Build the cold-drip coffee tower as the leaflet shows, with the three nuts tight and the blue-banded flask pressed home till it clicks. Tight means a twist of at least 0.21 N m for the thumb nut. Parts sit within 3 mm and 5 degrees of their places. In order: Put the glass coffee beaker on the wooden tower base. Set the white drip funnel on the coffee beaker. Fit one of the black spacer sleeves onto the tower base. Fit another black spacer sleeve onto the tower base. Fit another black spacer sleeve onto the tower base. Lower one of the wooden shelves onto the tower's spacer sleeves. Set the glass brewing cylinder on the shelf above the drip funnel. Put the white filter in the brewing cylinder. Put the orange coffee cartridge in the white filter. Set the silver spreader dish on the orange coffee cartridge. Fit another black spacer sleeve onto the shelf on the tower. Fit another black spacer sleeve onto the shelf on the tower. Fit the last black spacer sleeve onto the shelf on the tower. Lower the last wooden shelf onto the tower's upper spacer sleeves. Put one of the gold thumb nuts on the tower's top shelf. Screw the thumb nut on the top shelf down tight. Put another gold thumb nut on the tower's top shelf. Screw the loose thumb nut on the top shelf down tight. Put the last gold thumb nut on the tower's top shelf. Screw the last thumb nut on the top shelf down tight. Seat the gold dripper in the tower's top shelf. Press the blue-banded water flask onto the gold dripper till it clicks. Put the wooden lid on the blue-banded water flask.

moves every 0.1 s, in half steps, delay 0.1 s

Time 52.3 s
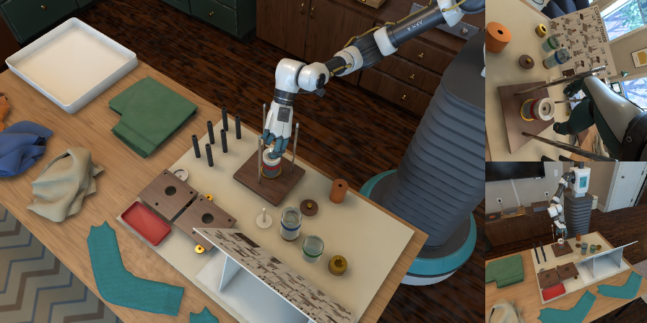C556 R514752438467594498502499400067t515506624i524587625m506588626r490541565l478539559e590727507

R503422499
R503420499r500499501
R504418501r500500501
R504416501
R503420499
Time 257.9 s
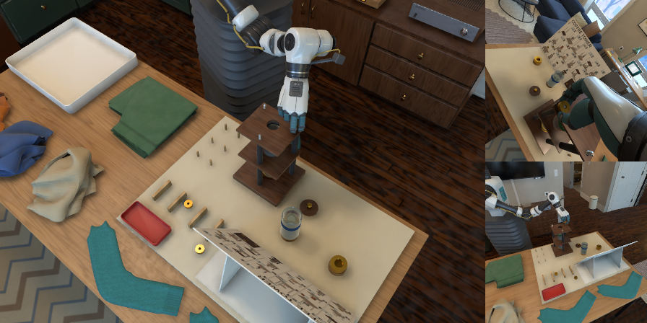C556 R531728436501600501474501404019t515529624i524563625m505563624r490541557l479540552e505721521

R500500502500600502500i498488496l500501499
R500500502500592502500t503517495i499491497m500494497l500501500
R500500502500562502500t501506498i500497499m500498499r501500500
R498500502500522500500t500499500i500501500m500501500l500499500
R498500504500472500500t501497500i499503500m500503500
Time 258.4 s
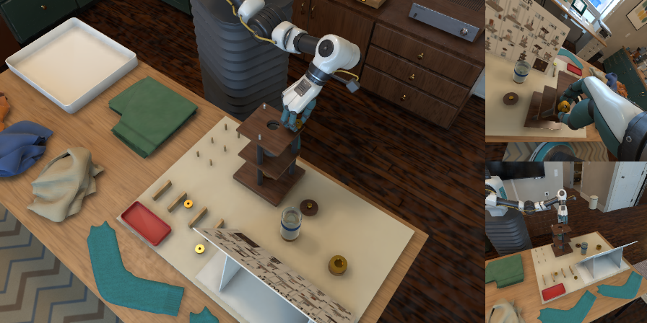C556 R531727436500600500415500447020t513528624i524563625m505564625r490542557l478542551e512705515

R500500504500432500500t501496500i499505500m500505500
R500502504500408500500m500504500
R500502504500396500500m500502500
R498502502500392500500t501499500i500502500r499500503l500500501
R498500502500390500500r499499504l501499505
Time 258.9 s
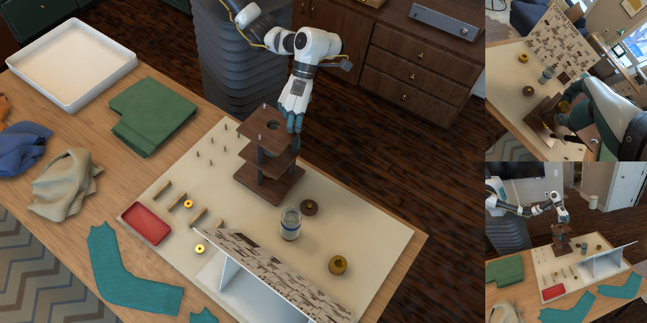C556 R531727436500600500471500404030t514524624i523569625m505569625r491542557l478541551e508718521

R500502502500390500500m501501500r499499507
R502502502500390500500
R502500502500390500500r500500504l500500504
R500500504500390500500l500500504
R500500504500390498500r500500502l500499502
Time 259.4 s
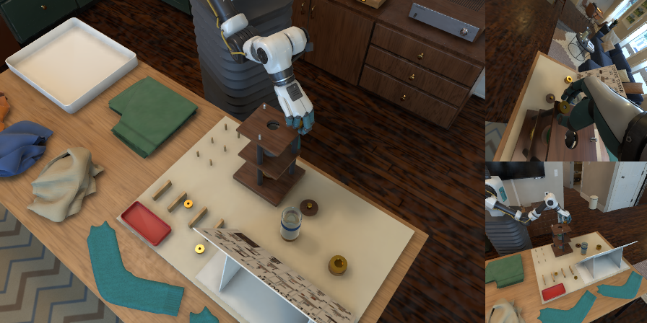C556 R531727436499600500565500424031t515524624i523570625m506570625r490540564l479539557e495725515

R500500504502392498500i500499500l500500501
R500500504502392500500t500504500i500495500m500496500
R500500502502392500500
R500500502502416498500i500495500
R500500504502452498500t500499500i500496500m500496500
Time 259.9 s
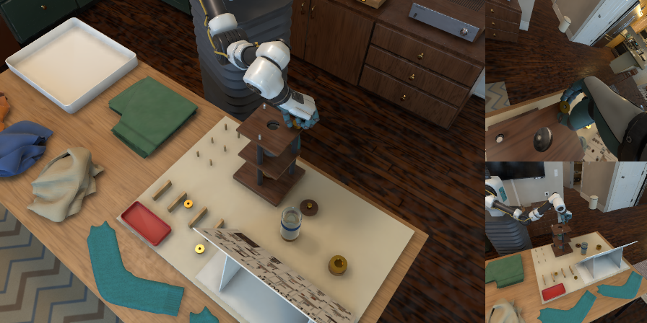C556 R531727436499600500599501511025t515526624i524566625m506566625r490540566l478539559e484713500

R500500504500504500500i501500500m500496501
R500500504500556500500i500499500m500499501
R498502504500590500500t501512497i499494498m500497498r500500499l501500499
R500502504500606500500t502523493i498488496m499492495r500500497l501500497
R500502502500608500500t503530489i497484494m499487493
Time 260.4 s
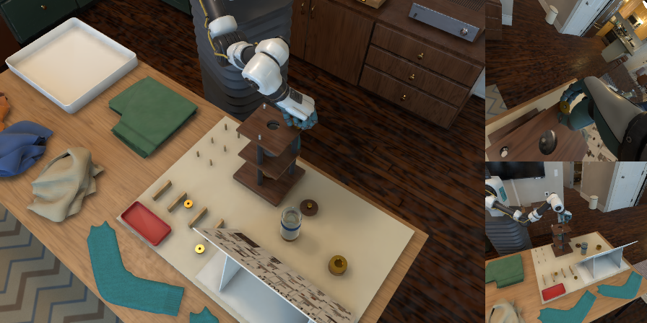C556 R531727436500600500597500478022t515528624i524564625m506565625r490540565l479539559e484717502

R502500502500610500500r500500497
R502500502500610502500t503527490m500487495r500500497l501501498
R502500502500610502500i498484495l501501498
R500500502500608502500m500488495r500500497l500501498
R500500502500610502500l500500498
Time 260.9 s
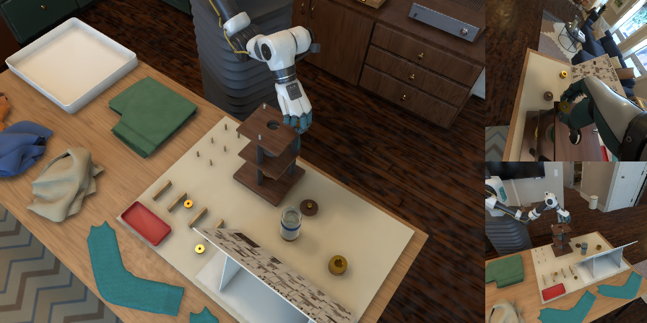C556 R531728436501600501533500406019t515529624i524563625m506564624r490540561l479540555e497725518

R500500502500610502500t503526490i497486495m499489495r500501497l500500498
R500500502500610502500t503525491m499490496l500501498
R500500502500606502500t503524492i497487496r500501498l500501498
R500500502500602502500r500501498
R500500502500592502500t503523492l500501499
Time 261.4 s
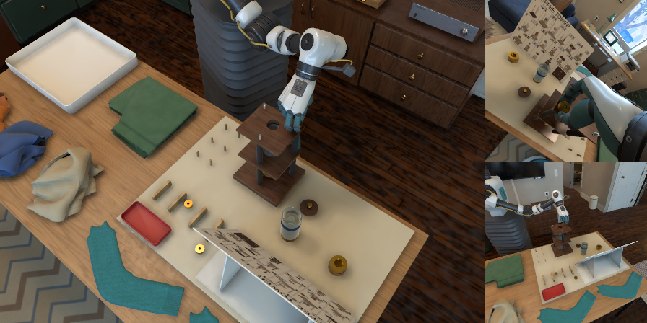C556 R531728436501600500439501420019t515529624i523563625m505564624r490541557l478541552e509716520

R498500504498556502500
R498500504498522500500m500491496r499501499
R498500504500504500500t502522493
Rm500492497
Rt502521493i499487496r500501500
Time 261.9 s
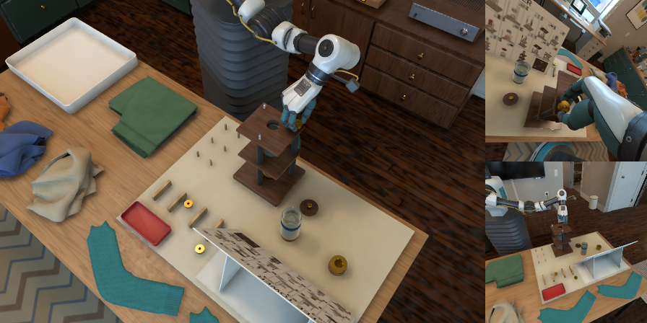C556 R531728436500600500416499446019t515529624i523563626m505563624r490542556l478542551e512705515

Rt501516495i499490497m500494498
R500500502500504500500t500506499i499497499m500498499r500500499
R500500502500500500500t500499500i499501500m500501500r500499500
R500502502500468498500t500497500i499503500m500503500
R502502502500430498500t500496500i500505500m500505500
R500502504500408500500i500504500
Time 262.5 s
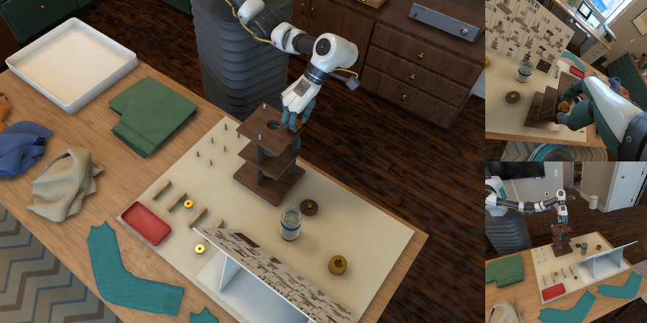C556 R531728436501600500425500434024t515526624i523566626m505566625r490542556l478542551e511707515

R500500504500398500500t500498500i500504500m500502500
R500502502500392500500r500498503l500500503
R500500502498390500500m501500500r500499506l501498505
R500500502498390500500m501501500r500499505l501498506
R500500502500390500500l500499503
